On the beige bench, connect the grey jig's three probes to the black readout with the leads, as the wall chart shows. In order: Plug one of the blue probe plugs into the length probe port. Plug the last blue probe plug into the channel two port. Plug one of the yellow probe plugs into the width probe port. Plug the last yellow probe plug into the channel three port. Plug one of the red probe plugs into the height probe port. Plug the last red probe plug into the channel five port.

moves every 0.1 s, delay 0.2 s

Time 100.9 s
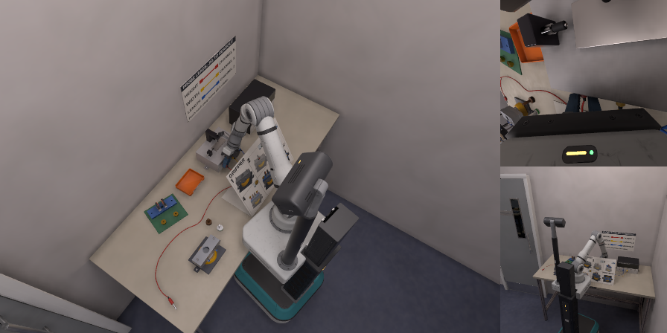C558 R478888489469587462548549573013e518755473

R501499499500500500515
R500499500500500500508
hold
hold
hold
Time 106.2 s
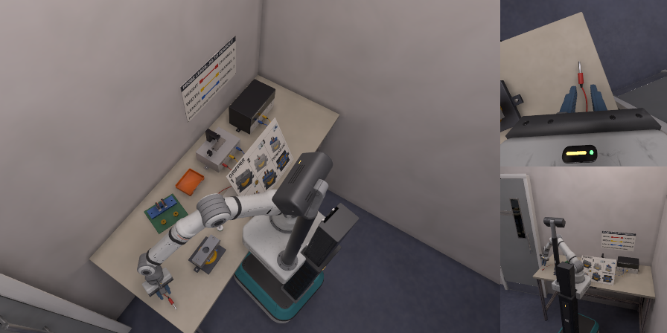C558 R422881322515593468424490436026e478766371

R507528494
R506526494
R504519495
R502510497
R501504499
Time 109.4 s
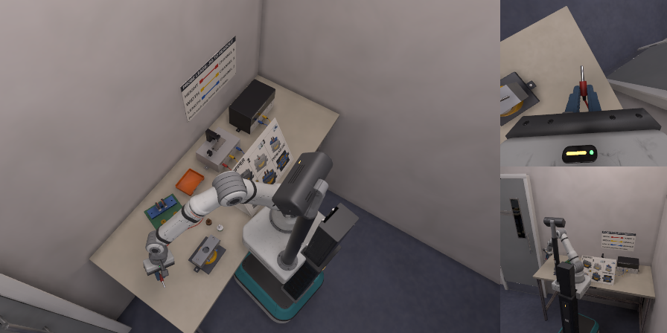C558 R419857338489594467415474454013e492746382

R489444548504517512500
R493444548504517511500
R496443548504518509500
R502444547503517507500
R507445547503517504500
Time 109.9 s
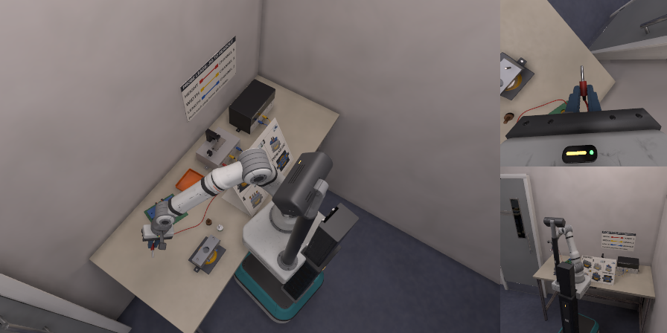C558 R413828362461590479413457478013e511730394

R513446547502516502500
R518447546501515501500
R523447546500515500500
R526447546500514499500
R527446546499514498500
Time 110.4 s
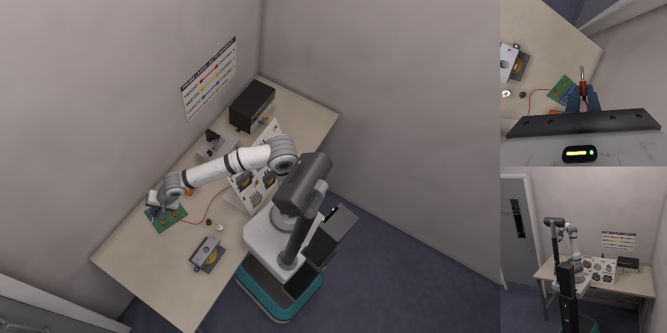C558 R418801386451587493413451502013e532722403

R528446546499514497500
R529447545499514497500
R530448544499514498500
R529448543498514498500
R528449544498514498500
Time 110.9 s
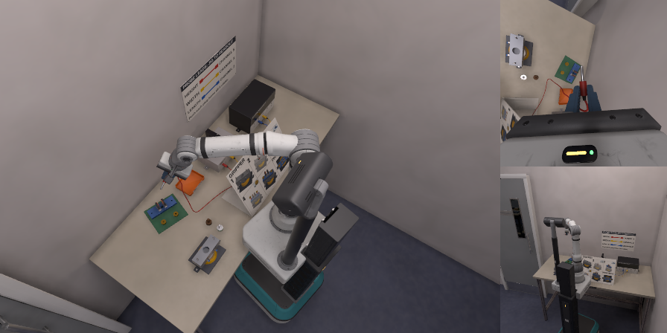C558 R433771412453588504415454526013e553720407

R529453547499514498500
R531458550499515499500
R535462554499516499500
R538467557500516499500
R539476560501516499500
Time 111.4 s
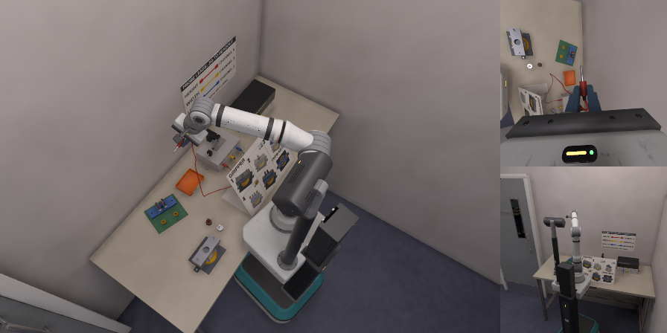C558 R446750433456589511423456546013e559720406

R540485561502516500500
R542494562502516500500
R543500563502516500500
R542504565503516499500
R541506566503516499500
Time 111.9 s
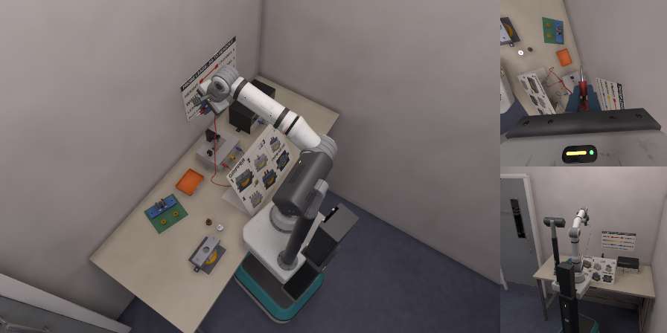C558 R466741464461589524438455565013e562720402

R540507565503515499500
R541507564503515499500
R542508563503515499500
R543509563503516499500
R542513562502516499500
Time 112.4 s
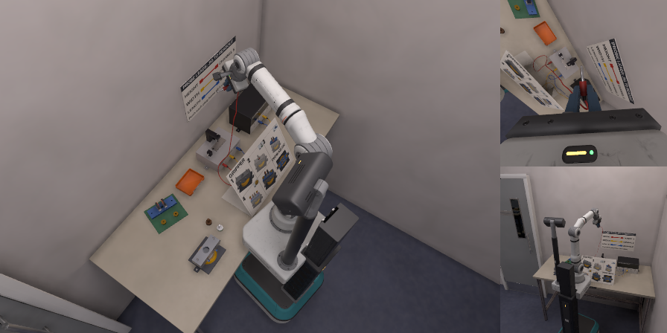C558 R487744497469588537457453577013e557720403

R541517560501516500500
R540525558501515500500
R540531557500515501500
R539539553499515501500
R537545549498514502500
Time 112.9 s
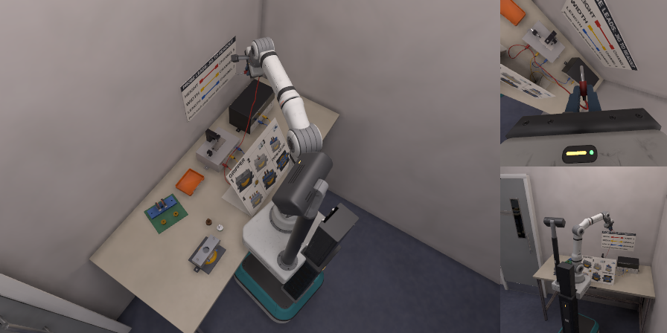C558 R507753527480587545479451585013e551720414

R535552543498513502500
R533557538498513503500
R532559536498513504500
R531559535498513504500
R531558536498513504500
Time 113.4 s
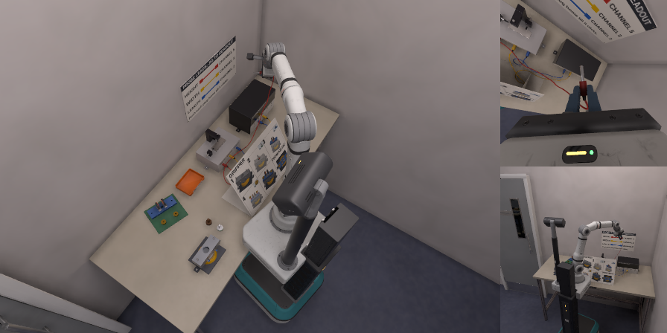C558 R525777550486588546502454589013e550722430

R531558536498513504500
R531558535498512505500
R531558534498512505500
R532558533499513505500
R531558533499513505500
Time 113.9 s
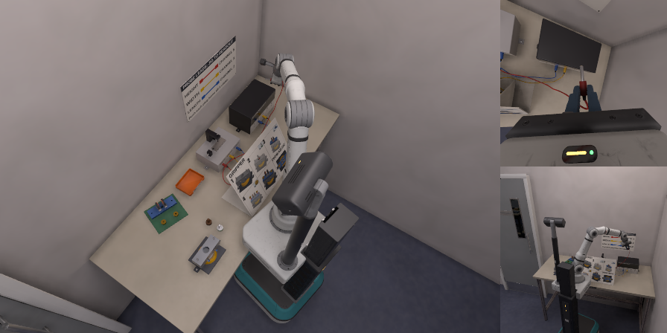C558 R540806568489589545525459588013e551729449

R529560534499512505500
R527562534498511505500
R521564527497510505500
R514564518495507506500
R506564509494504507500
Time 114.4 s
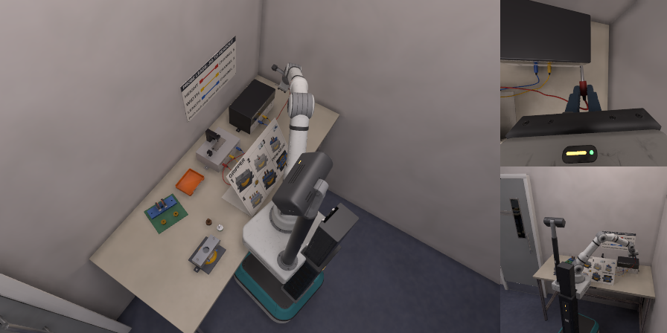C558 R555836585491589544546465581013e556743472

R501563503493501507500
R497560501493500506500
R496555502495500505500
R497551502
R498546502500500502500
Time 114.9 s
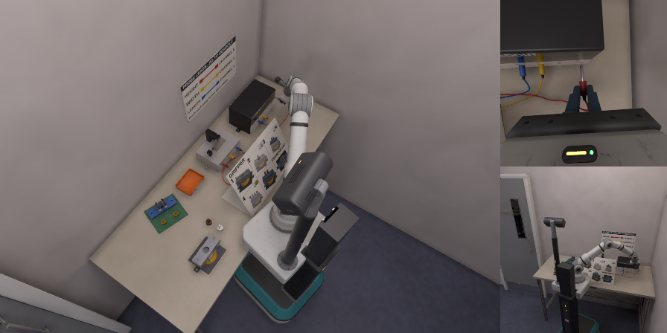C558 R556867588483592534553479582013e560762488

R498536501
R498525500
R499512500
R500504499
hold
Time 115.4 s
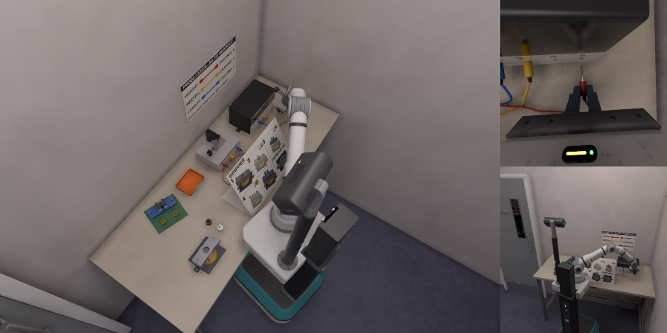C558 R555887589481592533554481582013e561775496

hold
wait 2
R496499503
R493499507500501500500
R490500507
R490501506
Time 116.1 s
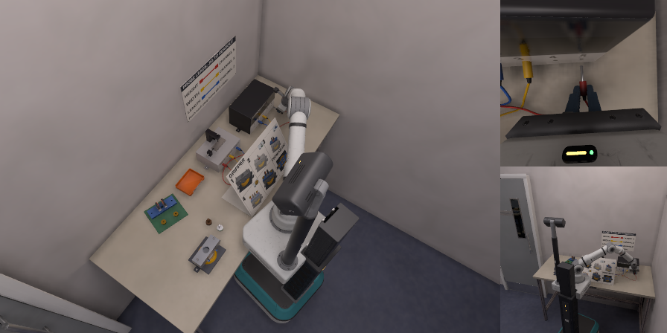C558 R554887590481592533554481582013e561775496

R489500506
R488499508
R487500508
R486500509
R486500508500500500500
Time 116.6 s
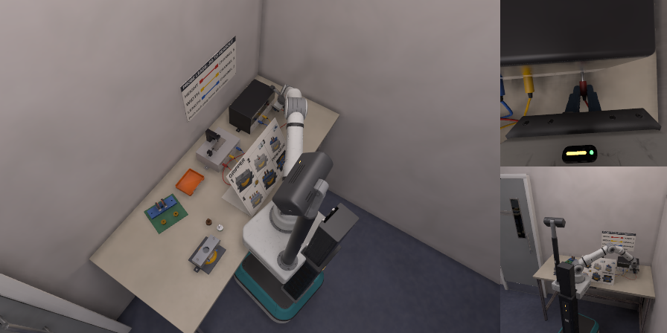C558 R549887593482592533555481582013e558778498

R485500509
R488500507
hold
hold
hold
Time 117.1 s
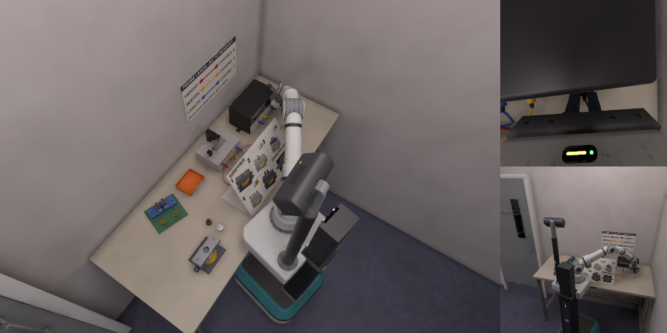C558 R546887595483593533555481582013e555780499

R495500502
R498500501
R499500500
R500500500
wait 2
R500499500500500500515
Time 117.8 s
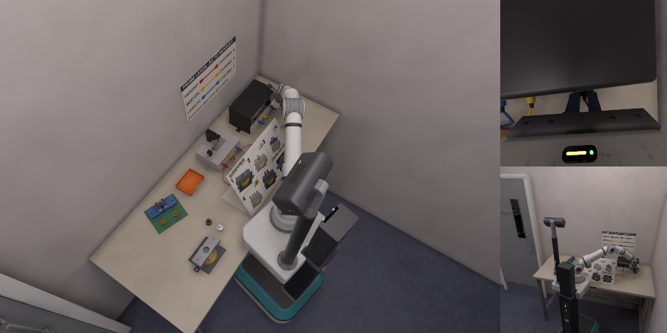C558 R546887595482593533555481582013e556780499

R499499501500500500508
hold
hold
hold
hold
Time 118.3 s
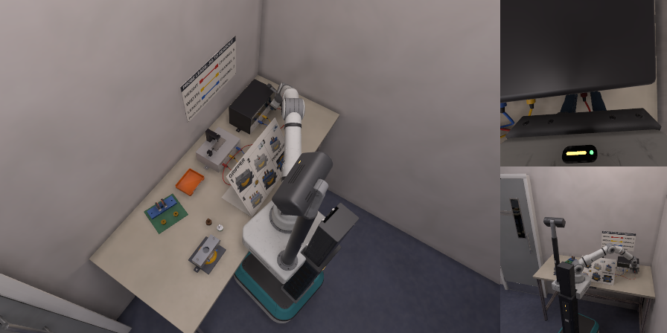C558 R546887596482593533555481582021e556780499

hold
R502493497
R504483494
R507468492
R510456491500499500500
R513446492502499499500
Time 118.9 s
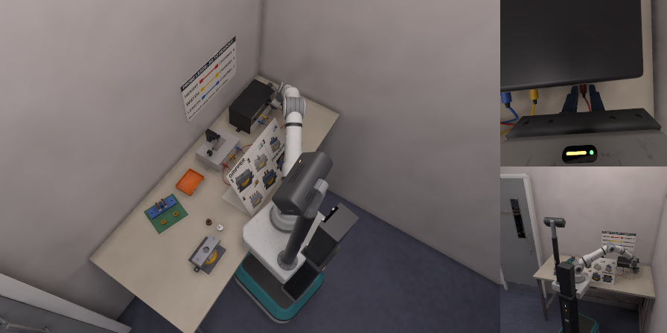C558 R547882594482592533555481582021e556777498

R514440493504499497500
R514435494507499495500
R514433494509500492500
R518435491510501490500
R523440488511501489500
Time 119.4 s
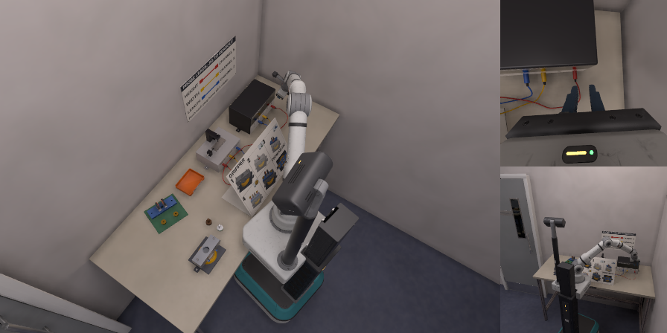C558 R554853591486590540552472581021e558759486

R528447485510502490500
R528455484509502491500
R522467487507502493500
R514480492504501495500
R507491497502501497500
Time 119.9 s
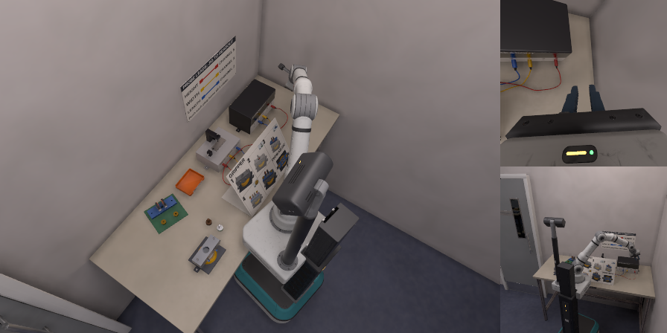C558 R566826584502583556548450572021e559741468

hold
hold
R500500500
hold
hold
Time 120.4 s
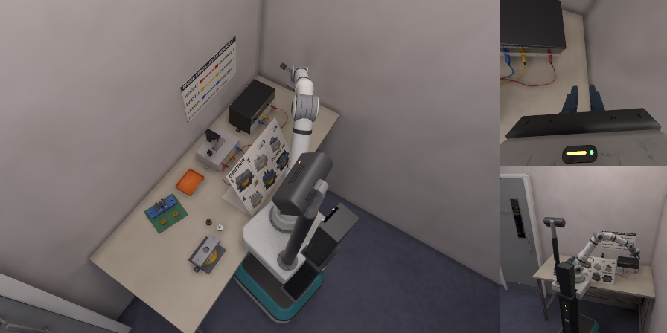C558 R569822583505581559547446570021e559737463

hold
hold
hold
hold
hold
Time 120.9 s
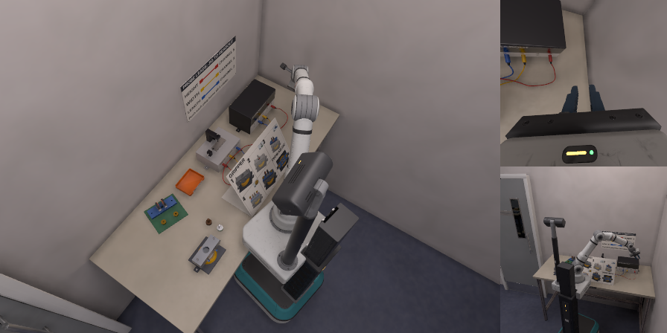C558 R569822583505581559547446570021e559737463

done
